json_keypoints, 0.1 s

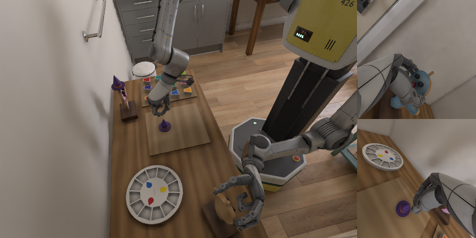R 709 -188 105, 0 0 -100, 100 8 0, 0, tips 19 45 122, 20 56 124, 7 49 67, -12 47 60. L 731 249 142, 100 -7 -3, -8 -100 -4, 72, tips 11 -6 134, 27 -94 135, 8 -96 135, -11 -46 60. Camera 886 307 689, -29 -57 -77, -85 52 -7
{"right": {"points": [709.9, -188.2, 225.3, 699.4, -188.9, 105.4, 719.3, -187.2, 105.3], "thumb": [18.7, 44.8, 122.2], "index": [20.3, 55.8, 123.7], "middle": [7.2, 48.5, 67.3], "ring": [-11.5, 46.8, 60.2]}, "left": {"points": [611.3, 258.1, 145.9, 727.4, 203.1, 140.0, 734.4, 295.2, 144.1], "thumb": [11.4, -6.4, 133.8], "index": [26.5, -94.4, 135.4], "middle": [7.9, -95.7, 135.2], "ring": [-11.1, -46.3, 60.1]}}

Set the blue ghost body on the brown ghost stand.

{"right": {"points": [709.6, -188.1, 225.7, 699.1, -188.8, 105.8, 719.0, -187.2, 105.7], "thumb": [19.6, 51.9, 119.5], "index": [21.4, 47.8, 119.1], "middle": [7.2, 48.6, 67.2], "ring": [-11.6, 46.8, 60.2]}, "left": {"points": [611.4, 258.4, 144.2, 728.1, 210.7, 138.5, 734.0, 288.2, 142.0], "thumb": [12.4, -37.3, 129.8], "index": [24.8, -79.3, 135.3], "middle": [7.8, -80.6, 132.5], "ring": [-11.1, -46.4, 60.0]}}
